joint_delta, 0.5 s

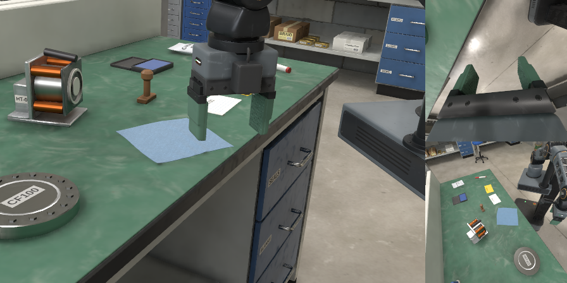R joints -108 53 51 0 77 104, -133 576 146, 0 0 -100, 7 -100 0, 77. Torso joints 473. Camera -713 803 387, 87 -31 -40, -31 -95 7

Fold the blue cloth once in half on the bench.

R578463586501451217455
